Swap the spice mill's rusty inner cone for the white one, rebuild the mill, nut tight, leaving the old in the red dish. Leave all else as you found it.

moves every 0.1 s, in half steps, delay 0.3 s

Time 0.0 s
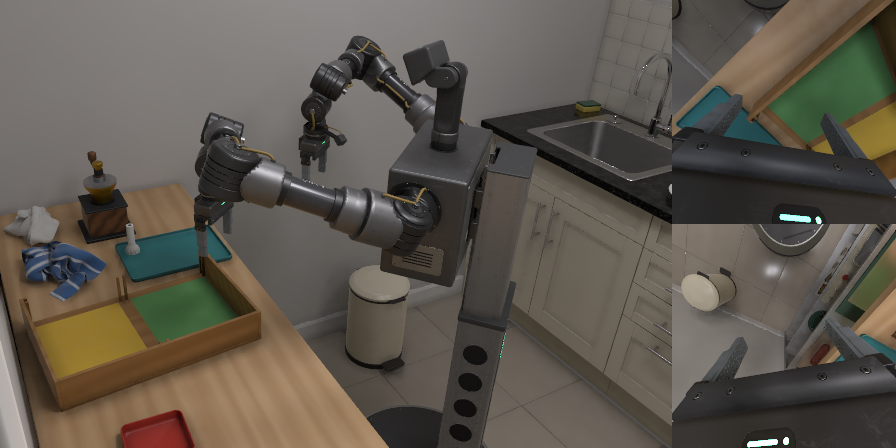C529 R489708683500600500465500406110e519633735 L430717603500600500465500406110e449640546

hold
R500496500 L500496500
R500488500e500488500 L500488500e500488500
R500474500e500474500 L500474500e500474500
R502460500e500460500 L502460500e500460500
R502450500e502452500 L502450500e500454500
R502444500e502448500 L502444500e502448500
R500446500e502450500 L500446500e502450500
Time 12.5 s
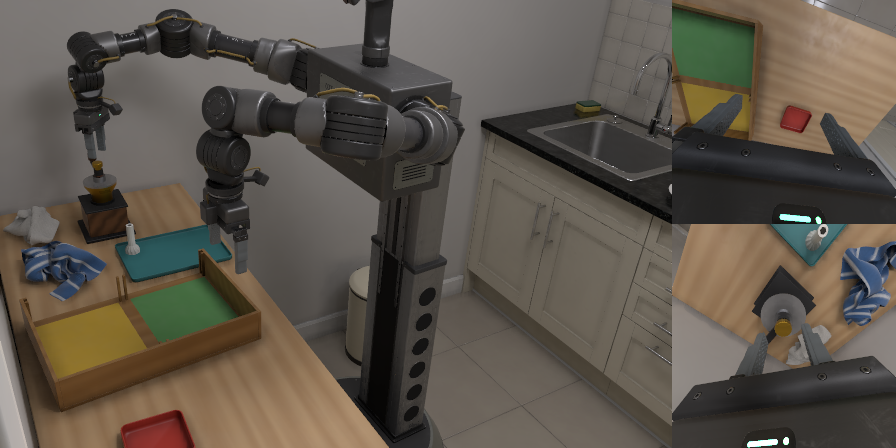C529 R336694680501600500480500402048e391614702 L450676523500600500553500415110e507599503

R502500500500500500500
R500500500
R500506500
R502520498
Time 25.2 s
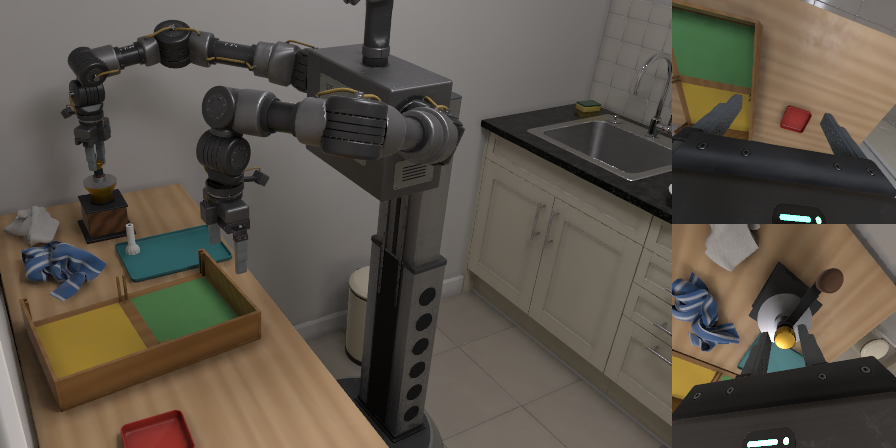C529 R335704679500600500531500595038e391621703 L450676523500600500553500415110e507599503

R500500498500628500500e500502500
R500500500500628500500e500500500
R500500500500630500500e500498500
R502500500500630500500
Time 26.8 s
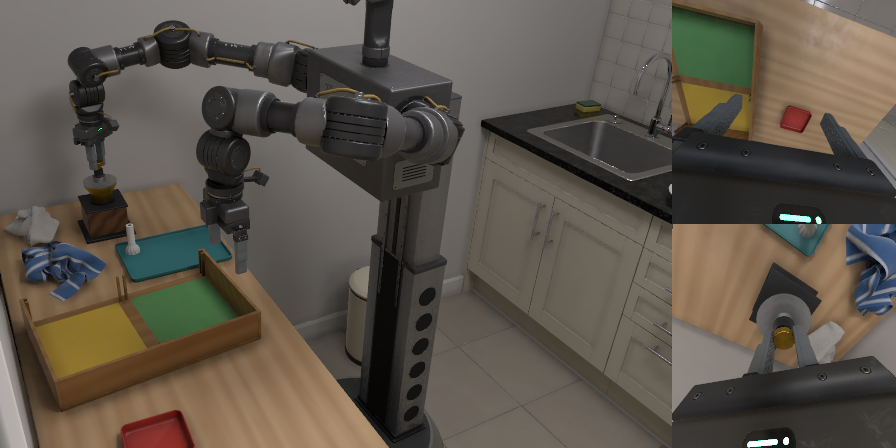C529 R336704680500600500469500405027e391621703 L450676523500600500553500415110e507599503

R502498500500450500500
R502498500500404500500
R502496498500378500500
R500496498500372500500e504474498
R500498500500370500500
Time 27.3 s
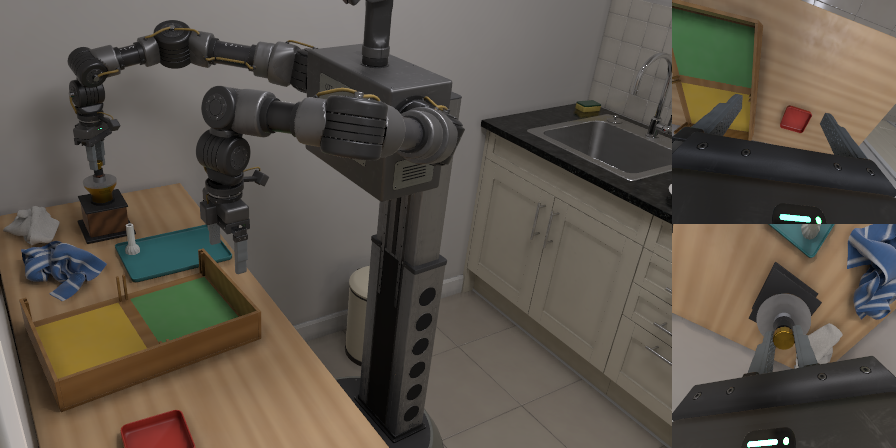C529 R336704680500600500481500402026e391621703 L450676523500600500553500415110e507599503

R500498500500368500500e502490500
R500498500500370500500
R500498500500370500500e500502502
R500498500500370500500e500502502
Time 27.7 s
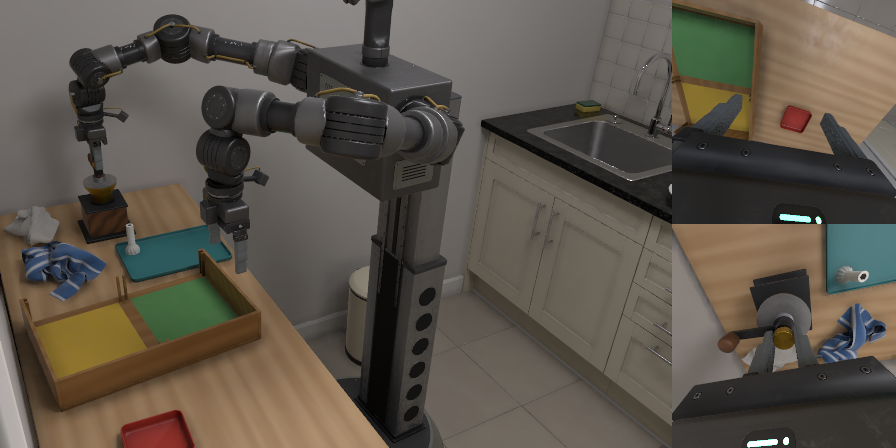C529 R336704680500600500561500421026e391617702 L450676523500600500553500415110e507599503

R500498500500370500500e500504502
R500498500500368500500
R500498500500370500500e500500500
R500498500500370500500
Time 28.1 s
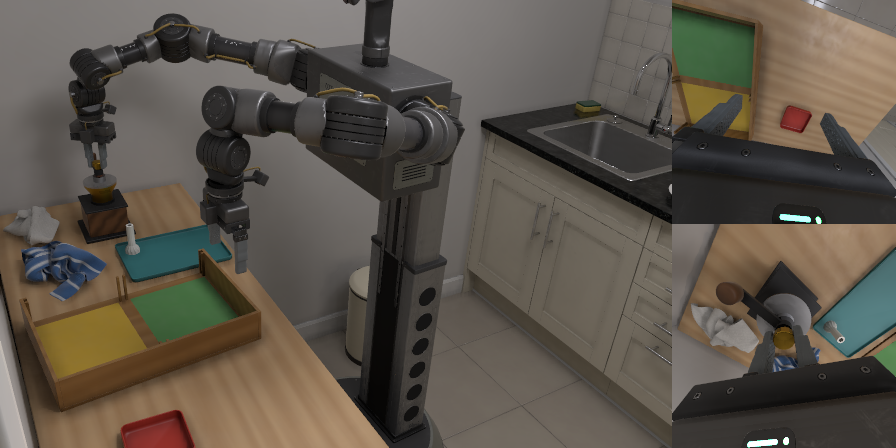C529 R336704680500600500600500498026e391617702 L450676523500600500553500415110e507599503

R500498500500370500500e500502502
R500498500500368500500
R500498500500370500500e500502502
R500498500500372500500e500502502
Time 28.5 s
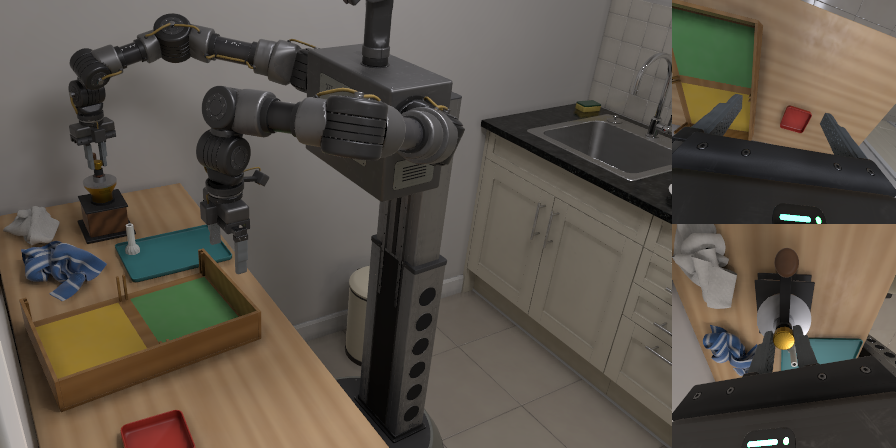C529 R336704680500600500564500577026e391616702 L450676523500600500553500415110e507599503

R500498500500370500500e500504502
R500498500500368500500
R500498500500370500500e500500500
R500498500500370500500
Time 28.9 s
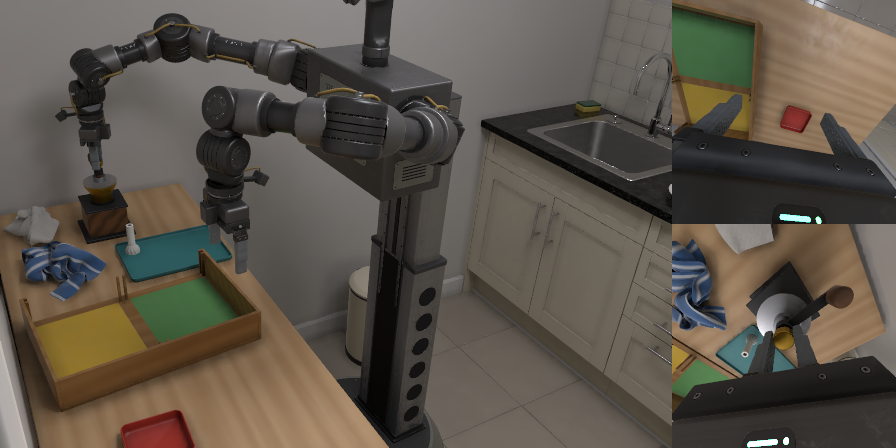C529 R336704680500600500470500595026e391617702 L450676523500600500553500415110e507599503

R500498500500370500500e500502502
R498498500500370500500
R498498500500380500500e500500500
R498498500500420500500
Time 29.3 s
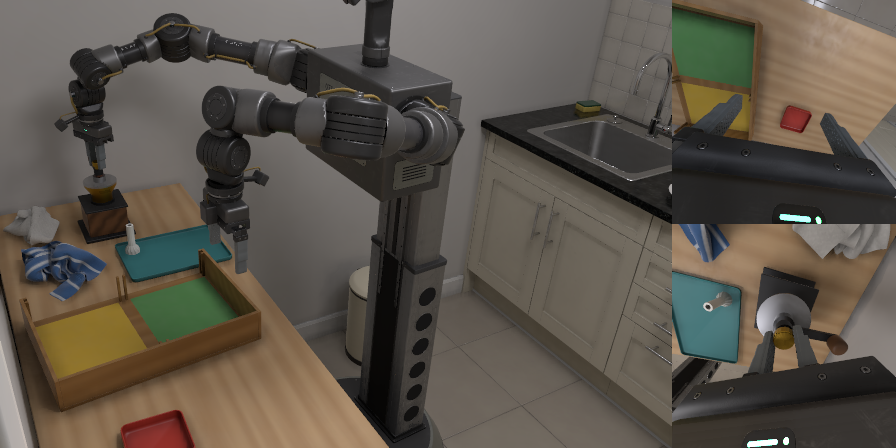C529 R336704680500600500411500546026e391616702 L450676523500600500553500415110e507599503

R498498500500464500500
hold
hold
R498498500500502500514
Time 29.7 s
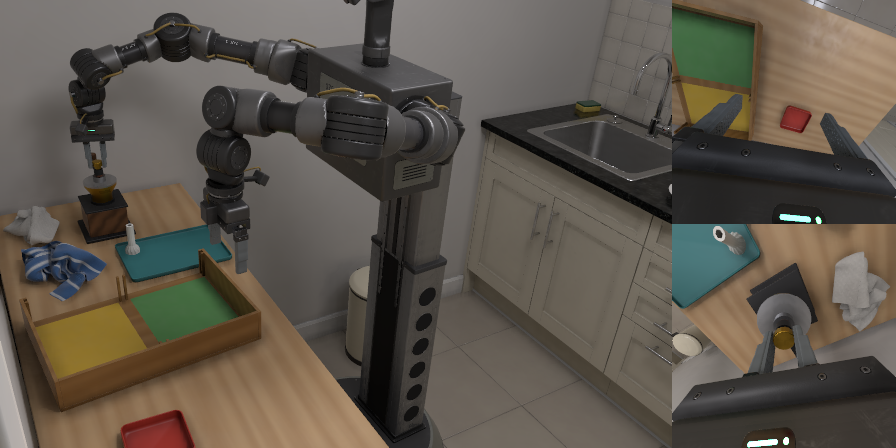C529 R336704680500600500404500471026e391616702 L450676523500600500553500415110e507599503

R498498500500502500512
hold
R500500500500500500500
R502500500500508500500
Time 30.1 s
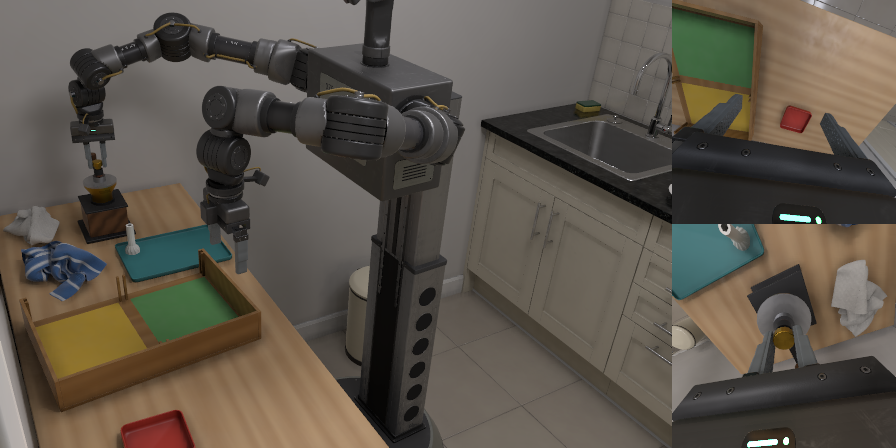C529 R336704680500600500406500467026e391616702 L450676523500600500553500415110e507599503

R502500500500550500500
R502500500500596500500
R500500500500624500500
R500500500500630500500
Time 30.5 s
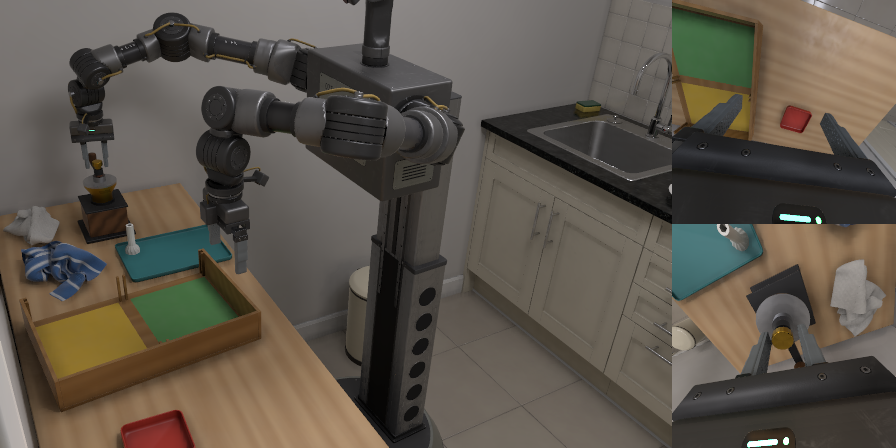C529 R335704680500600500405500469038e391616702 L450676523500600500553500415110e507599503

R500500500500628500500
R500500500500628500500e500504502
R502498498500630500500
R502498498500630500500e500498498
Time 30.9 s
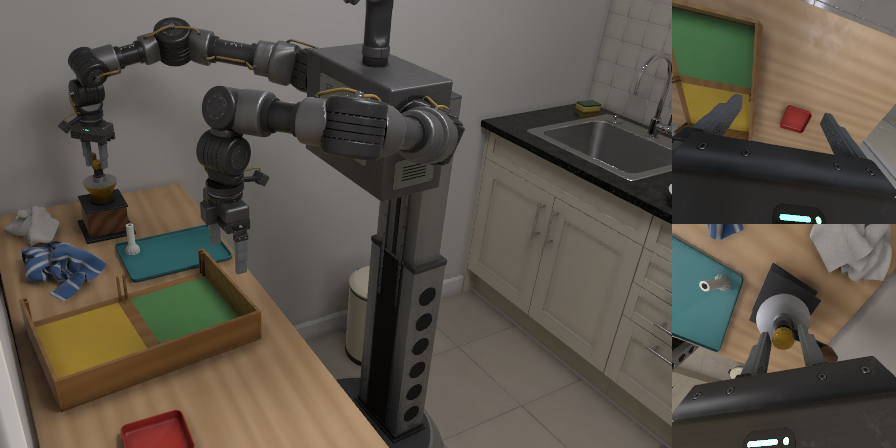C529 R335704680500600500409500542038e391620702 L450676523500600500553500415110e507599503

R502500500500632500500e500498500
R500500500500630500500
R500500500500630500500e500498498
R500500500500630500500
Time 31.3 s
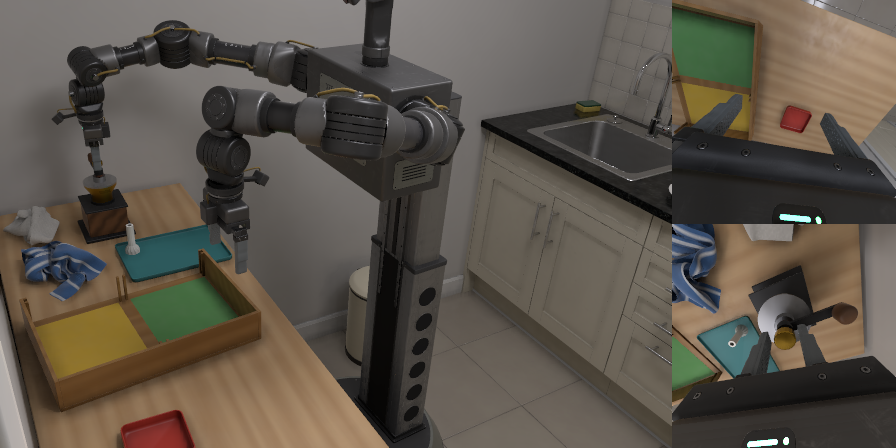C529 R335704679500600500475500597038e390621702 L450676523500600500553500415110e507599503

R502498498500630500500e500498498
R502500500500630500500e500500500
R500500500500630500500e500496498
R500498500500632500500e500500498
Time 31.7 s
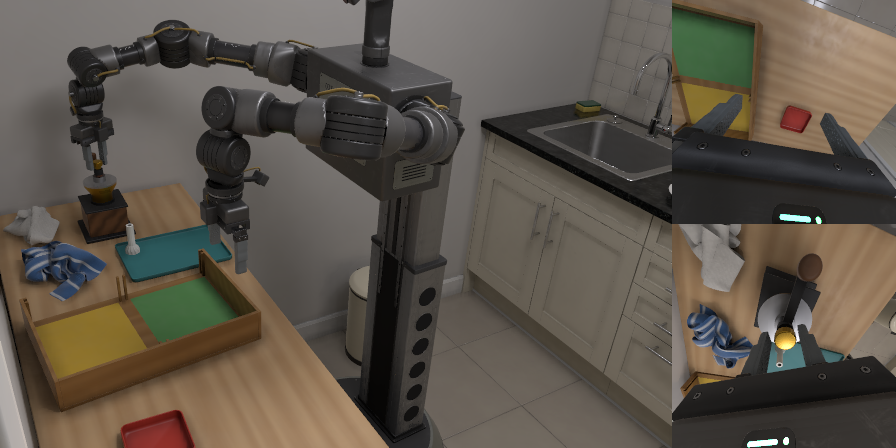C529 R335704679500600500560500580038e390621702 L450676523500600500553500415110e507599503

R500498500500630500500e500498498
R500500500500628500500e500498498
R500500500500630500500e500500500
R502498500500630500500e500500500
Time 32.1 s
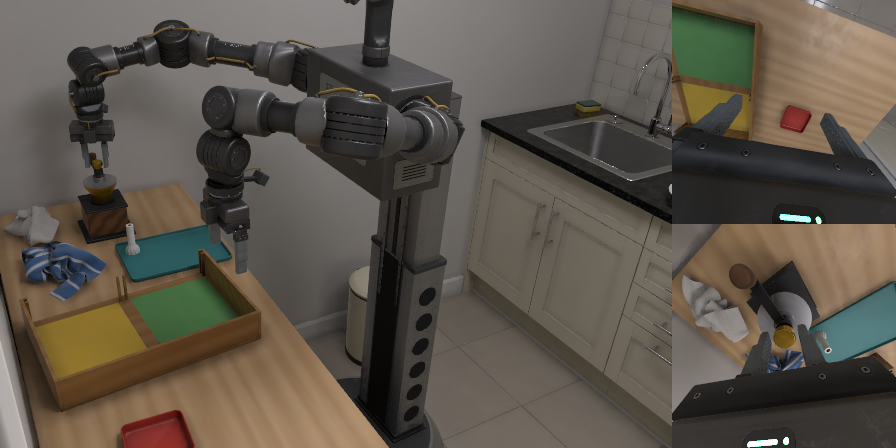C529 R335704679500600500600500503038e390621702 L450676523500600500553500415110e507599503

R502500500500630500500e500502500
R500500502500628500500e500500500
R500500502498630500500
R500500500498624500462e500506504
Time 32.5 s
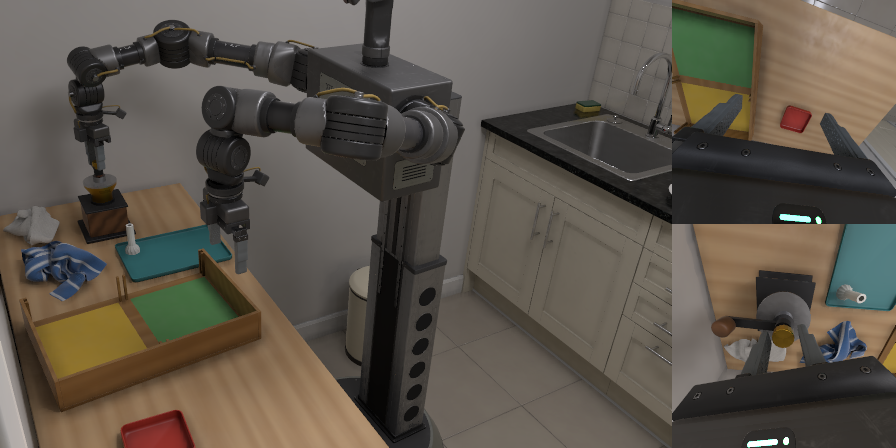C529 R335704679500600500565500424038e390621702 L450676523500600500553500415110e507599503

R500500500500580500500
R500498500500534500500
hold
R502498498500492500500
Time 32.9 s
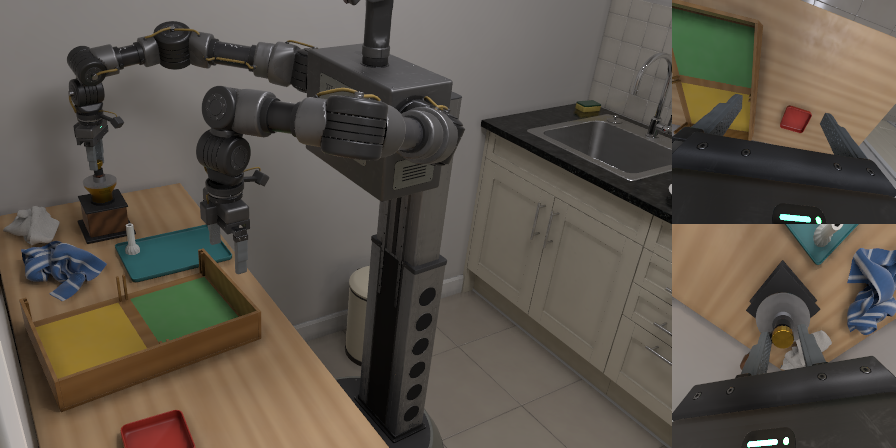C529 R335704680500600500484500401038e390622702 L450676523500600500553500415110e507599503

R502498498500450500500
R502498496500404500500
R502498496500376500500
R502498496500372500500
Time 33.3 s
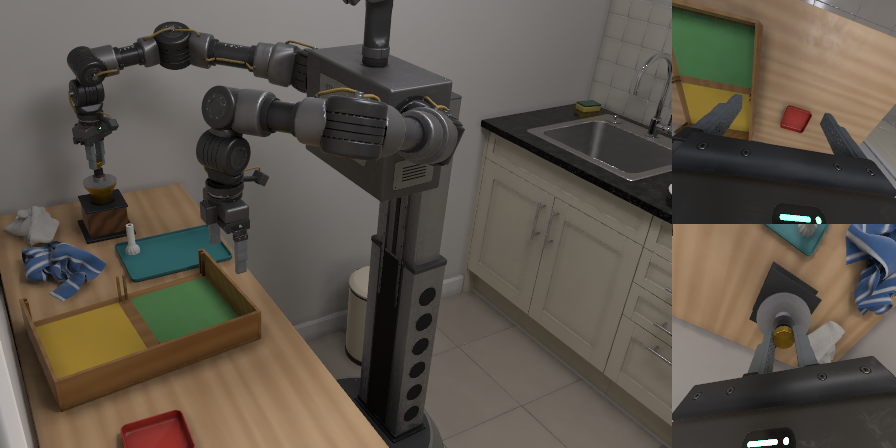C529 R335704680500600500470500404026e390622702 L450676523500600500553500415110e507599503

R502498498500368500500e504472500
R502498498500370500500e502482498
R502498498500370500500
R502498498500370500500e500498500
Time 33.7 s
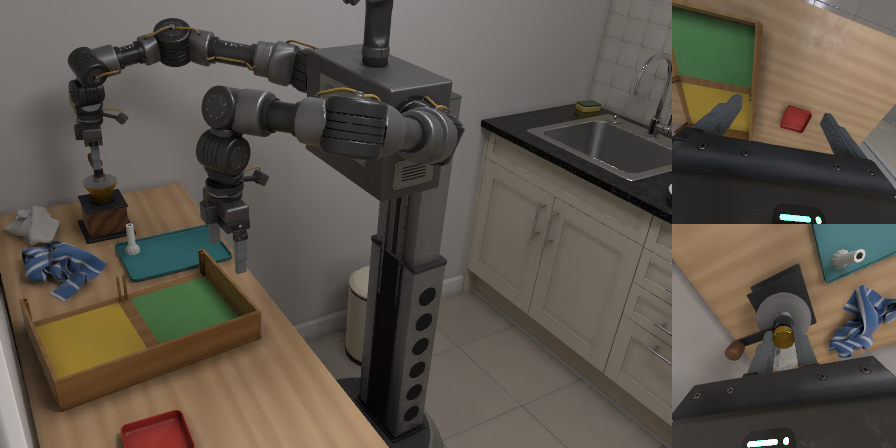C529 R335704680500600500543500410026e391619702 L450676523500600500553500415110e507599503

R502498498500370500500
R500498500500370500500e500502502
R500498500500370500500e500504502
R500498500500372500500
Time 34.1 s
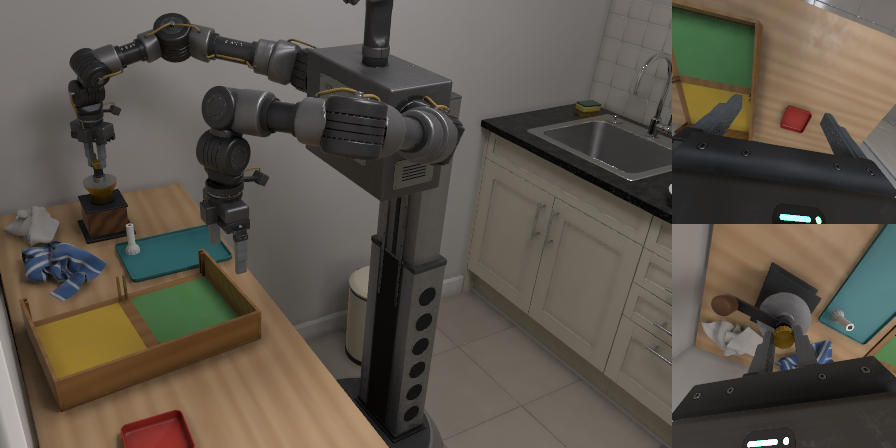C529 R336704680500600500597500477026e391616702 L450676523500600500553500415110e507599503

R500498500500368500500e500498498
R498498498500368500500
R498498498500372500500e500504500
R498498498500370500500
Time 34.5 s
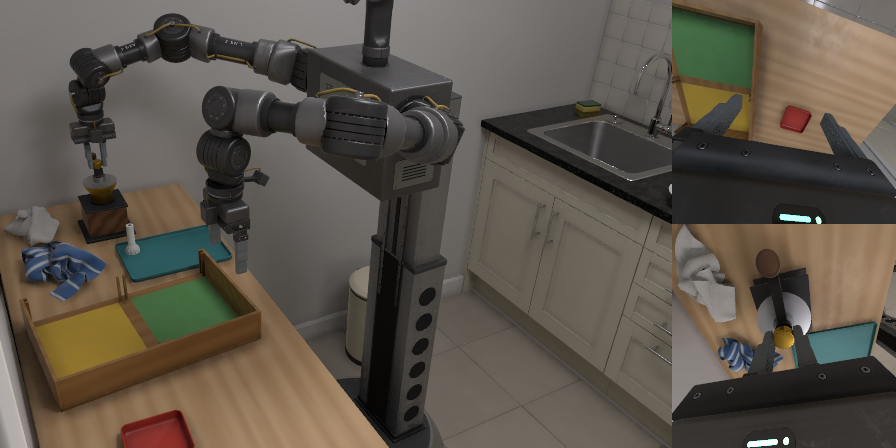C529 R336704680500600500579500561026e391616702 L450676523500600500553500415110e507599503

R498498498500368500500e500504502
R496498498500368500500
R498498498500370500500e500502500
R498498496498370502500e500504506
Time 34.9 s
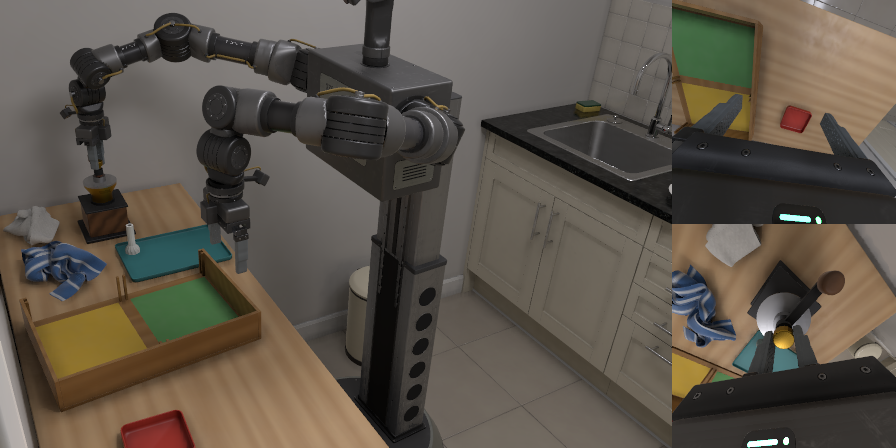C529 R336704680500600500503500600026e391616702 L450676523500600500553500415110e507599503

R498498496498370500500
R498498496498370500500e500500500
R498498496498370500500
R498498494498380500500e500498498
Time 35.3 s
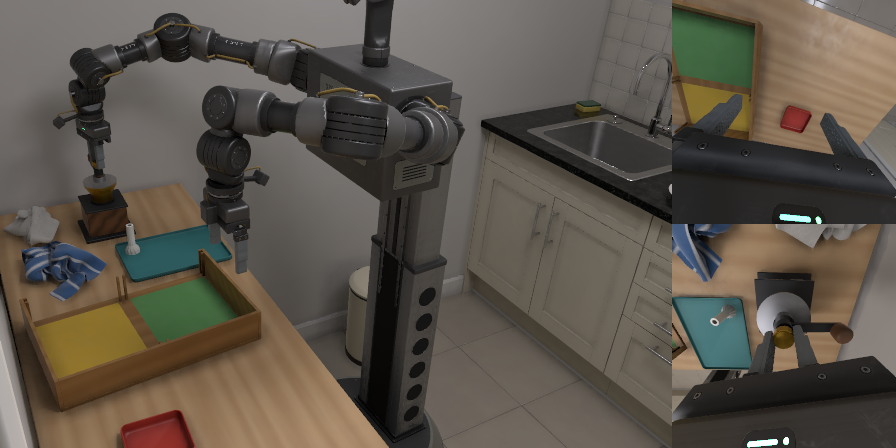C529 R336704680500600500423500564026e391616702 L450676523500600500553500415110e507599503

R500498494498420500500
R500498494498464500500
hold
hold
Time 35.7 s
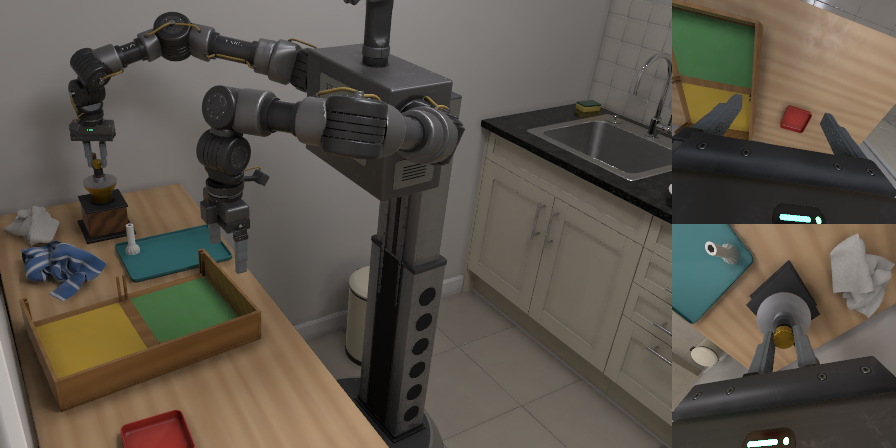C529 R336704680500600500401500483026e391616701 L450676523500600500553500415110e507599503

R500498494500502500515
R500498494500502500512
hold
hold
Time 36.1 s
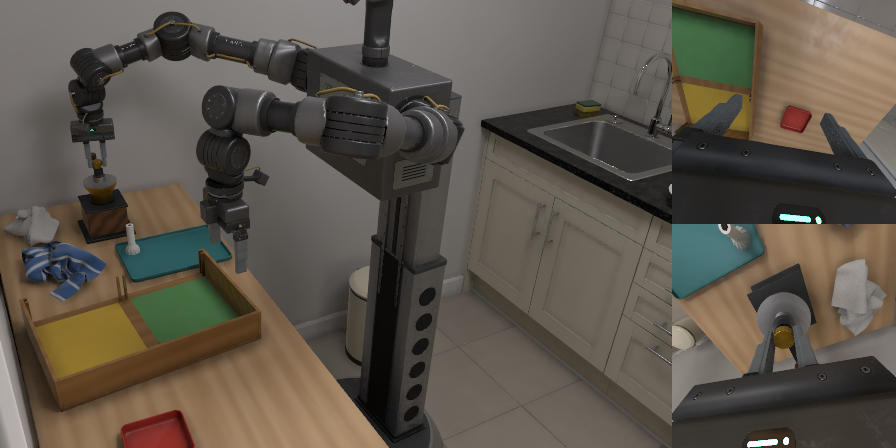C529 R335704680500600500406500467026e391615702 L450676523500600500553500415110e507599503

R500500502498508500500
R500500504498550500500
R500500504500596500500
R502500502500622500500
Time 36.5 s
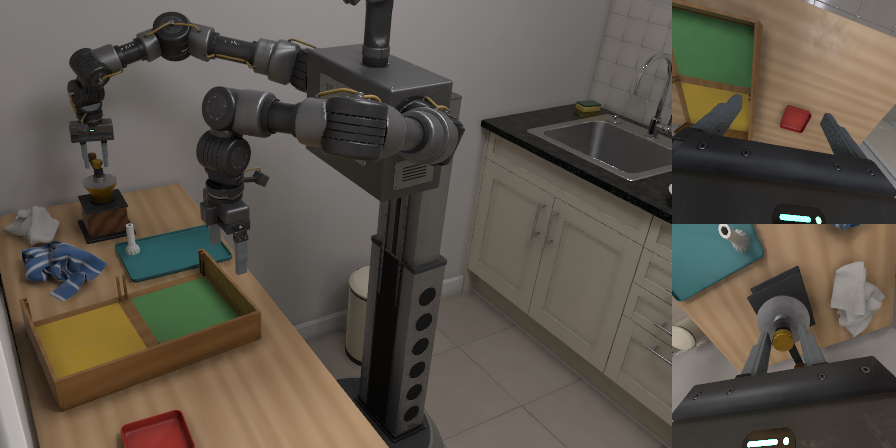C529 R335703679500600500405500468038e391615701 L450676523500600500553500415110e507599503

R502500500500628500500
R502502500500632500500
R500500500500630500500e498510496
R500500500500628500500e500498498
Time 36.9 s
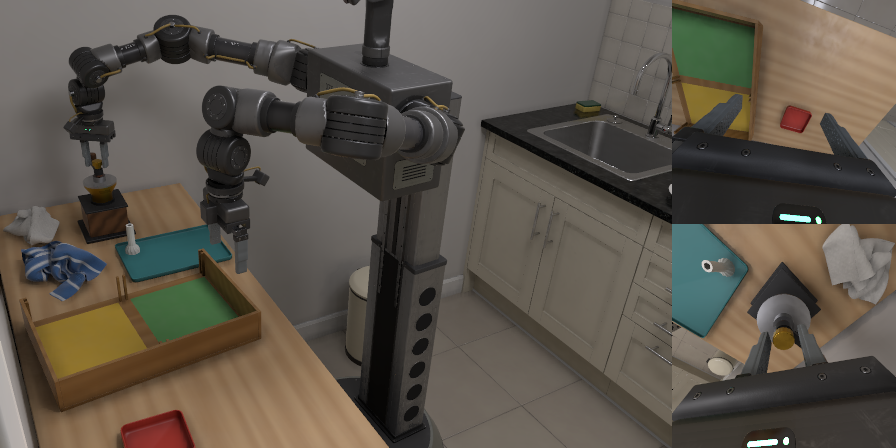C529 R335703679500600500402500520038e391618702 L450676523500600500553500415110e507599503

R500500500500628500500
R500500500500630500500e500502500
R500500500500632500500e500498498
R500500498500630500500e500494496
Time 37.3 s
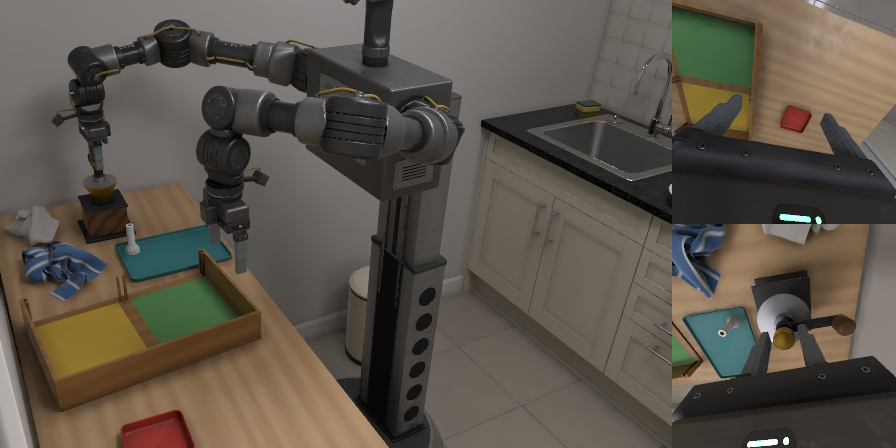C529 R335704680500600500454500589038e391620703 L450676523500600500553500415110e507599503

R502500500500630500500
R502498500500628500500e500500500
R500500502500630500500e500498498
R500500500500630500500e500496496
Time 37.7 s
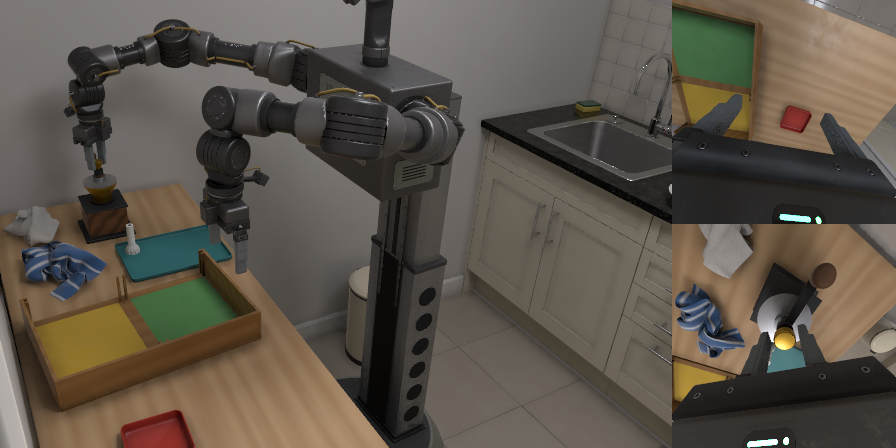C529 R335704680500600500541500591038e391620702 L450676523500600500553500415110e507599503

R500500500500630500500
R500498498500630500500e500500500
R502500502500632500500e500498500
R500500500498632500500e500498500
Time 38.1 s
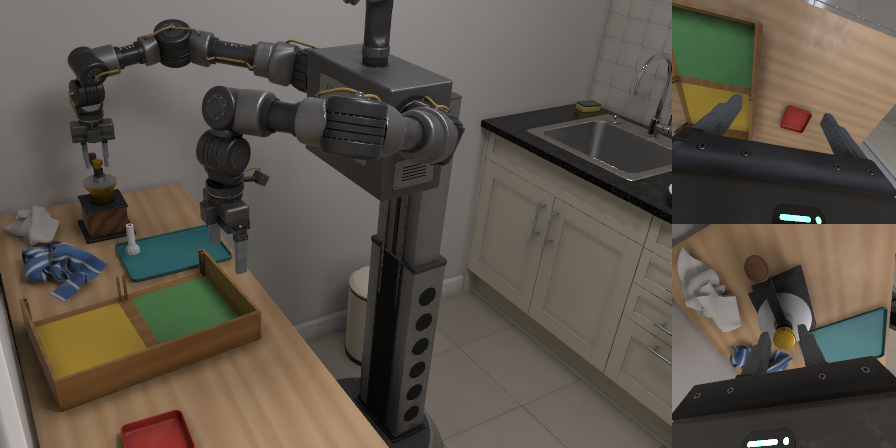C529 R335704680500600500597500526038e391620702 L450676523500600500553500415110e507599503

R500500502500630500500e500502500
R500500500500628500500e500500498
R502500500500630500500e500500500
R500500500500630500500e500500500
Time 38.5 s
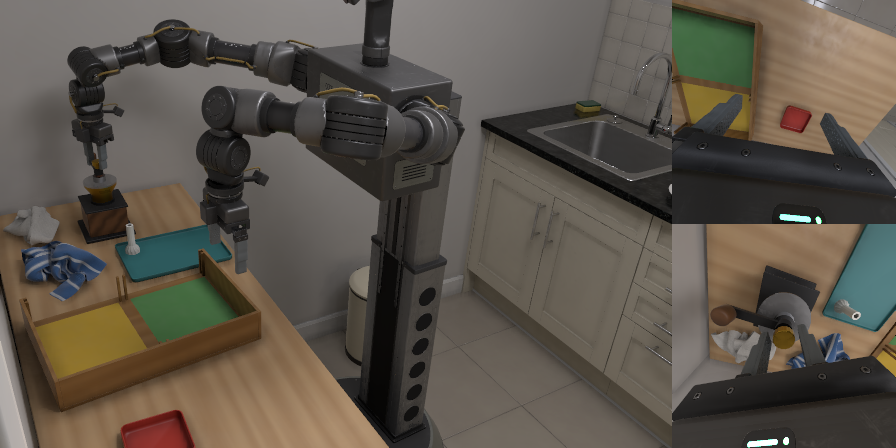C529 R335704680500600500580500440038e391621702 L450676523500600500553500415110e507599503

R500500500500620500462
R500500500500582500500
hold
hold
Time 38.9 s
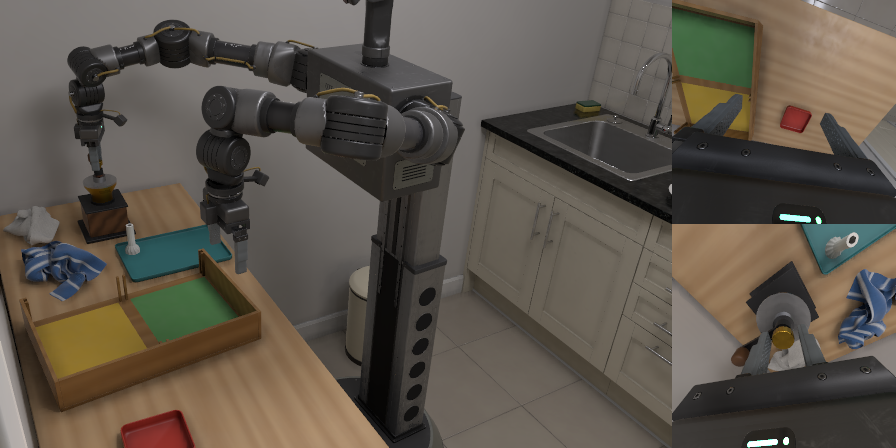C529 R335704680500600500505500400038e391621702 L450676523500600500553500415110e507599503

hold
hold
R500498500498492500500
R500498498498450500500
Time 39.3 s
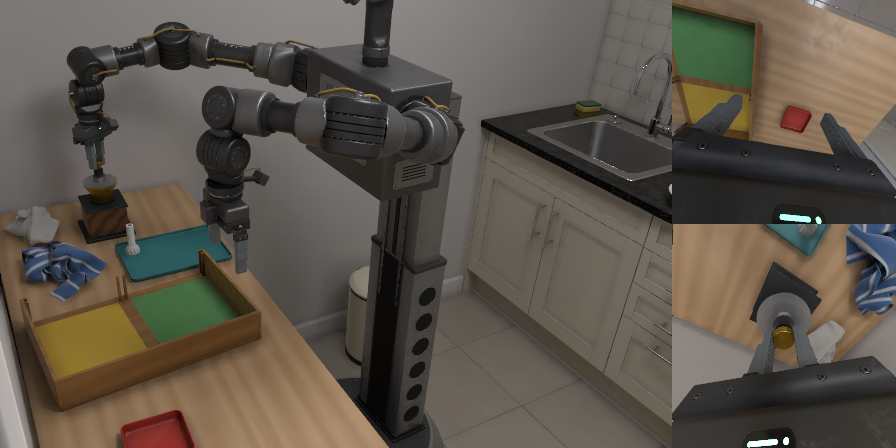C529 R335704680500600500469500405027e390622702 L450676523500600500553500415110e507599503

R500498498500404500500
R500498498500378500500e504476502
R500498500500372500500
R500498500500370500500
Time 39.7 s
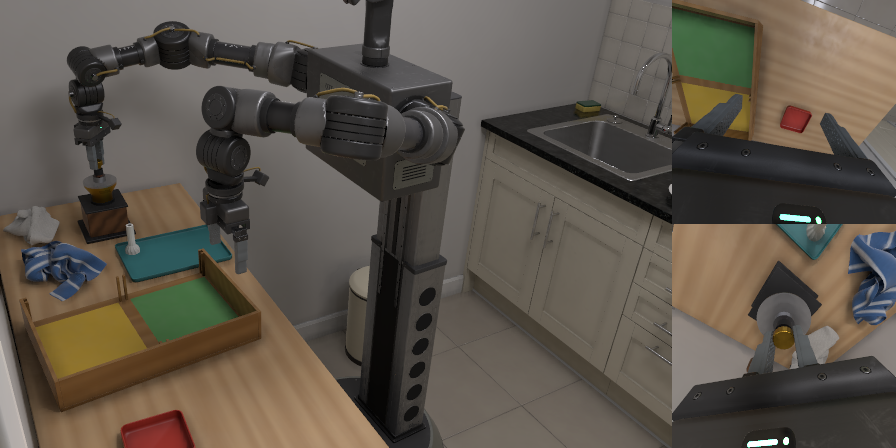C529 R335704680500600500490500401026e390622702 L450676523500600500553500415110e507599503

R500498500500370500500
R500498500500370500500e500494498
R500498500500370500500
R500498500500370500500e500502502
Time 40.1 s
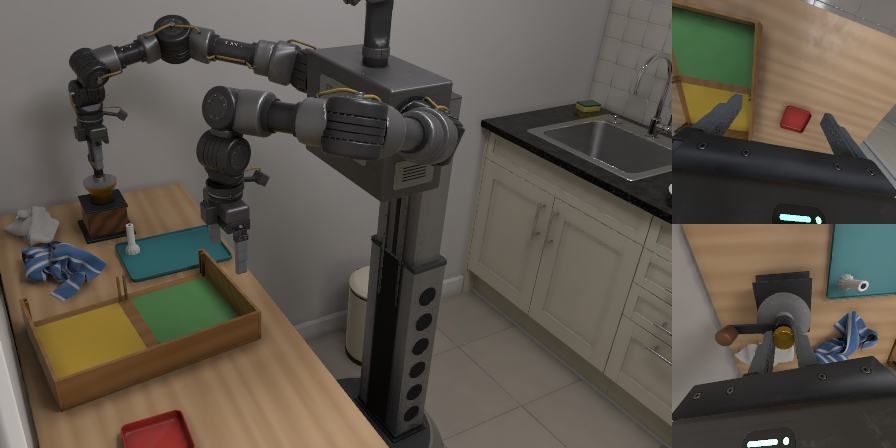C529 R335704680500600500570500429026e391617702 L450676523500600500553500415110e507599503

R500498500500370500500
R498498500500372500500e500502500
R498498500500372500500e498506496
R498498500500372500500
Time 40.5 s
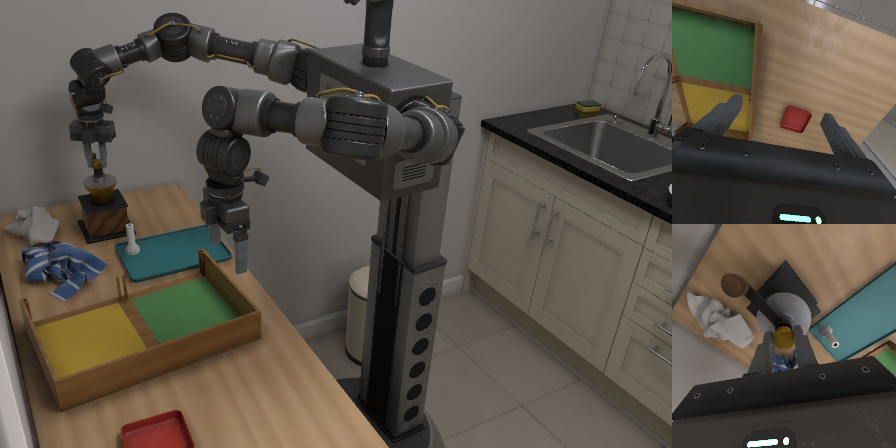C529 R336704680500600500598500521026e391616702 L450676523500600500553500415110e507599503

R498498502500370500500e500498500
R498498500500368500500
R496498500500370500500e500502498
R496498500500370502500
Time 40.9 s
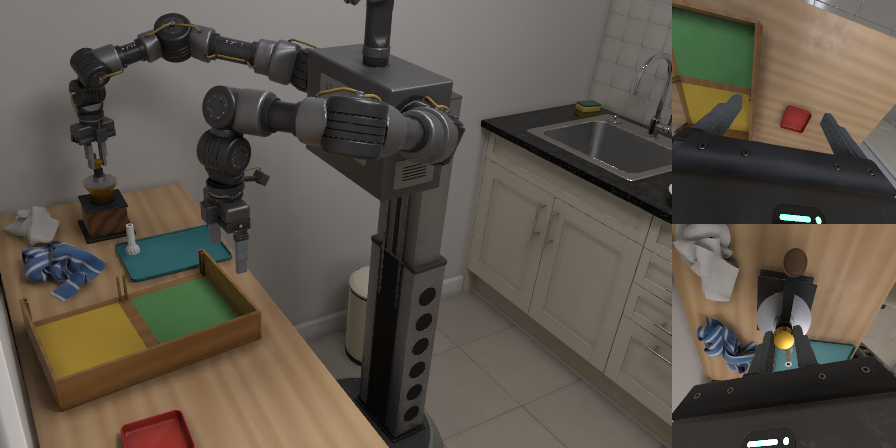C529 R336704680500600500555500583026e391617702 L451676523500600500553500415110e507599503

R496498500500370502500e500500500
R496498500500370502500e500500502
R498500500500372500500e500504502
R498500500500370500500e500504502
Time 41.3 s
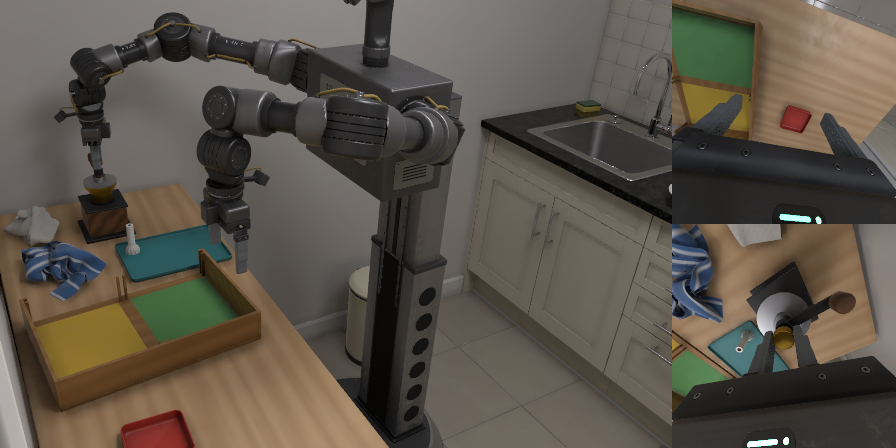C529 R336704680500600500469500595026e391616702 L451676523500600500553500415110e507599503

R498500500500370500500
R498498498500368500500e502498504
R498498498500378502500
R498496498500418500500
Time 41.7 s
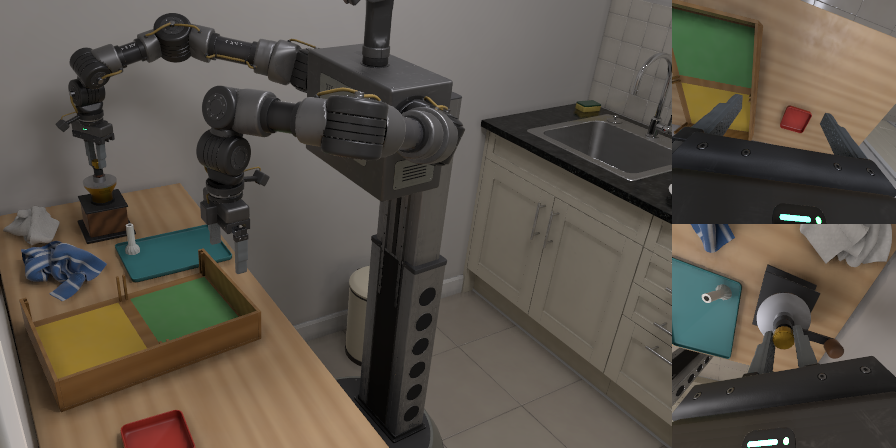C529 R336704680500600500407500536026e391616702 L450676523500600500553500415110e507599503

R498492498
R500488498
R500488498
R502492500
